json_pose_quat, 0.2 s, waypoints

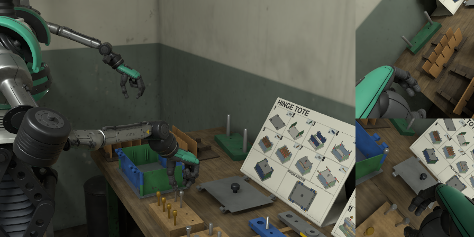R 463 -214 99, 0 0 -100, 89 45 0, 27, tips 15 26 124, 24 67 125, 6 68 125, -10 40 66, -22 39 59. L 404 444 202, 0 0 -100, -97 22 0, 31, tips 15 -24 124, 23 -70 125, 6 -70 125, -10 -40 66, -21 -39 59. Base. Camera 208 -1320 664, 21 93 -31, 98 -22 0
{"right": {"position": [0.463, -0.214, 0.099], "rotation": [0.001, -0.523, -0.853, -0.001], "gripper": 0.027, "thumb": [0.015, 0.026, 0.124], "index": [0.024, 0.067, 0.125], "middle": [0.006, 0.068, 0.125], "ring": [-0.010, 0.040, 0.066], "little": [-0.022, 0.039, 0.059]}, "left": {"position": [0.404, 0.444, 0.202], "rotation": [0.000, 0.623, -0.782, 0.000], "gripper": 0.031, "thumb": [0.015, -0.024, 0.124], "index": [0.023, -0.070, 0.125], "middle": [0.006, -0.070, 0.125], "ring": [-0.010, -0.040, 0.066], "little": [-0.021, -0.039, 0.059]}, "base": [0.000, 0.000, 0.000]}

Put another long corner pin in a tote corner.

{"right": {"position": [0.464, -0.213, 0.084], "thumb": [0.015, 0.025, 0.124], "ring": [-0.010, 0.040, 0.065], "little": [-0.021, 0.040, 0.059]}, "left": {"position": [0.404, 0.443, 0.202], "index": [0.023, -0.069, 0.125], "ring": [-0.010, -0.041, 0.066]}}
